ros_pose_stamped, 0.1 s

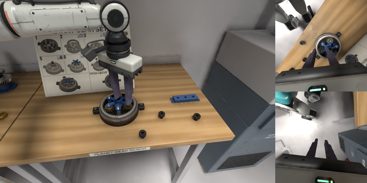R 302 -312 968, 0 0 -100, 99 10 0, 30. L 446 210 953, 1 0 -100, 22 98 0, 43. Base. Head 22 40. Camera 148 32 1272, 71 29 -65, 38 -93 0
right_pose: {position: {x: 0.3020, y: -0.3115, z: 0.9679}, orientation: {x: 0.670, y: 0.742, z: 0.000, w: 0.002}}
right_gripper: {position: 0.0303}
left_pose: {position: {x: 0.4458, y: 0.2097, z: 0.9525}, orientation: {x: 0.111, y: 0.994, z: 0.002, w: 0.003}}
left_gripper: {position: 0.0429}
base: {forward: 0.0000, left: 0.0000, turn_left: 0.000}
head: {pan: 0.387, tilt: 0.702}

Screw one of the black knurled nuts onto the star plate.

right_pose: {position: {x: 0.3022, y: -0.3116, z: 0.9679}, orientation: {x: 0.670, y: 0.742, z: 0.001, w: 0.002}}
left_pose: {position: {x: 0.4194, y: 0.1634, z: 0.9425}, orientation: {x: 0.111, y: 0.994, z: 0.000, w: 0.002}}
head: {pan: 0.386, tilt: 0.702}
